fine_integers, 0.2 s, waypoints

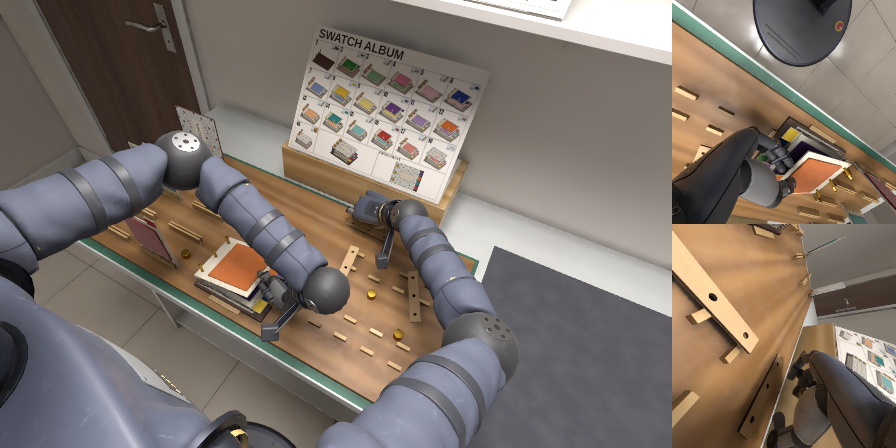R 701 -40 33, 58 0 -82, -1 100 0, 31, tips 16 15 107, 16 78 107, 6 44 75, -10 41 66, -22 39 60. L 393 65 91, 26 94 -23, 2 23 97, 12, tips 15 -33 124, 24 -60 125, 7 -60 125, -10 -43 56, -22 -41 51. Base. Camera 92 -241 748, 58 29 -76, 48 -87 3
70069,-3991,3258,-78,25278,26,3094,1582,1524,10722,1591,7848,10746,594,4389,7474,-969,4051,6593,-2151,3886,5970,39290,6487,9082,2608,23069,18115,1167,1476,-3312,12393,2358,-5968,12514,673,-5990,12549,-969,-4266,5592,-2196,-4126,5064,0,0,0

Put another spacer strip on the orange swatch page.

70069,-4013,3258,-79,25277,26,3076,1579,1514,10719,1595,7856,10741,581,4419,7533,-971,4057,6543,-2062,3908,5917,39162,2642,9470,2630,23047,18130,2627,1483,-2633,12414,2351,-6735,12535,664,-6835,12500,-969,-4166,5992,-2096,-3926,5664,3,0,-3
